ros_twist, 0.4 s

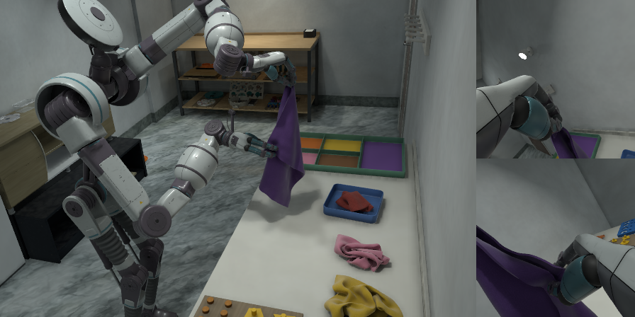R 698 5 307, 94 10 -34, 18 -95 24, 3, tips 25 48 152, 32 72 155, 6 70 154. L 761 63 550, 47 34 -82, -66 -48 -58, 0, tips 24 -57 151, 30 -67 153, 6 -65 155. Base. Camera 917 -1452 1024, -21 87 -45, 98 20 -7

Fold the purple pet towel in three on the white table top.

right_twist: {linear: {x: 0.005, y: -0.005, z: -0.003}, angular: {x: 0.00, y: 0.00, z: 0.00}}
right_gripper: {position: 0.000}
right_thumb: {thumb_x: 0.000, thumb_y: 0.000, thumb_z: 0.000}
right_index: {index_x: 0.000, index_y: 0.000, index_z: 0.000}
right_middle: {middle_x: 0.000, middle_y: 0.000, middle_z: 0.000}
left_twist: {linear: {x: 0.000, y: 0.000, z: 0.000}, angular: {x: 0.00, y: 0.00, z: 0.00}}
left_gripper: {position: 0.000}
left_thumb: {thumb_x: 0.000, thumb_y: 0.000, thumb_z: 0.000}
left_index: {index_x: 0.000, index_y: 0.000, index_z: 0.000}
left_middle: {middle_x: 0.000, middle_y: 0.000, middle_z: 0.000}
cmd_vel: {linear: {x: 0.000, y: 0.000}, angular: {z: 0.000}}
